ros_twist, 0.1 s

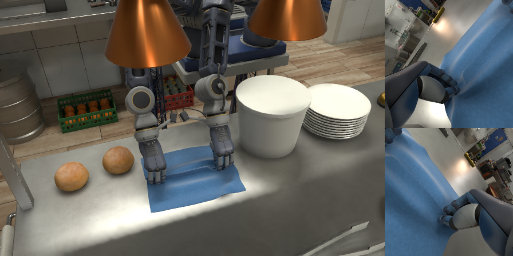R 728 -434 13, 1 0 -100, 100 -2 1, 0, tips 14 31 105, 18 43 106, 3 41 106, -11 38 102. L 733 -266 12, 0 -1 -100, -100 3 0, 0, tips 15 -33 103, 17 -47 104, 3 -41 104, -10 -40 102. Camera 1358 -541 677, -75 24 -61, 33 95 -3

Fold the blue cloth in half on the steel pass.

right_twist: {linear: {x: 0.001, y: 0.000, z: 0.007}, angular: {x: 0.00, y: 0.00, z: 0.00}}
right_gripper: {position: 0.000}
right_thumb: {thumb_x: 0.004, thumb_y: 0.017, thumb_z: -0.012}
right_index: {index_x: 0.000, index_y: 0.000, index_z: 0.000}
right_middle: {middle_x: 0.000, middle_y: 0.000, middle_z: 0.000}
right_ring: {ring_x: 0.000, ring_y: 0.000, ring_z: 0.000}
left_twist: {linear: {x: -0.001, y: 0.001, z: 0.005}, angular: {x: 0.00, y: 0.00, z: 0.00}}
left_gripper: {position: 0.000}
left_thumb: {thumb_x: 0.000, thumb_y: 0.000, thumb_z: 0.000}
left_index: {index_x: 0.000, index_y: 0.000, index_z: 0.000}
left_middle: {middle_x: 0.000, middle_y: 0.000, middle_z: 0.000}
left_ring: {ring_x: 0.000, ring_y: 0.000, ring_z: 0.000}
